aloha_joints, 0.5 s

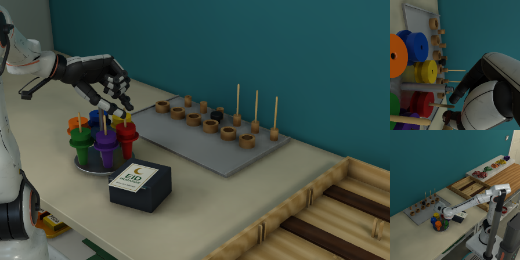R joints -49 -5 126 -94 72 34, 517 175 172, 34 -68 -65, 93 35 12, 6, tips 22 47 177, 22 86 178, 9 62 105, -14 57 94, -30 55 85. Torso joints 422. Base. Camera -350 -895 779, 66 61 -44, 68 -73 0
[-0.856, -0.093, 2.191, -1.640, 1.258, 0.601, 0.04, 0.022, 0.047, 0.177, 0.022, 0.086, 0.178, 0.009, 0.062, 0.105, -0.014, 0.057, 0.094, -0.030, 0.055, 0.085, 0.422, 0.000, 0.000, 0.000]

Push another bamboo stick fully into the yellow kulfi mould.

[-0.628, -0.014, 1.888, -1.225, 1.079, 0.067, 0.04, 0.022, 0.047, 0.177, 0.022, 0.086, 0.178, 0.009, 0.062, 0.106, -0.014, 0.057, 0.094, -0.030, 0.056, 0.084, 0.421, 0.000, 0.000, 0.000]
